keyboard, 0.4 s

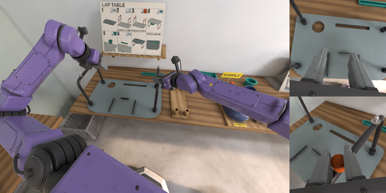R 67 365 440, -55 49 68, 78 1 62, 24. L -217 294 449, 12 82 56, 98 0 -21, 40. Base. Head 27 49. Camera 616, 0 76 65, 100 0 0

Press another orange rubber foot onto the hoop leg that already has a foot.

R> d2 r7 s1 z26
